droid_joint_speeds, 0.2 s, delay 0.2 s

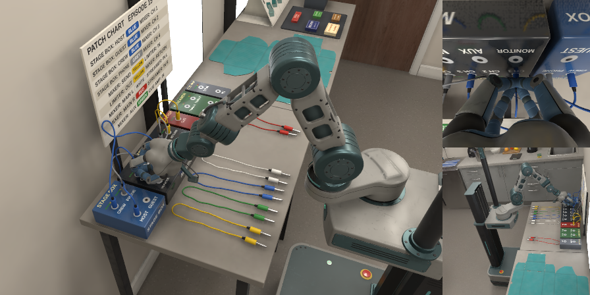R joints -38 20 22 124 13 -12 -30, 691 186 937, 74 1 -68, 48 70 53, 4, tips 0 -9 157, 9 0 157, 0 15 157, -16 0 157. Torso joints 589. Base. Camera 215 845 1758, 24 -69 -68, -94 -35 2

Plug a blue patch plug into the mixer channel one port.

[0.00, 0.00, 0.01, 0.02, 0.00, -0.03, 0.00, 1.00, 0.000, 0.000, 0.000, 0.000, 0.000, 0.000, 0.000, 0.000, 0.000, 0.000, 0.000, 0.000, -0.001, 0.000, 0.000, 0.00]
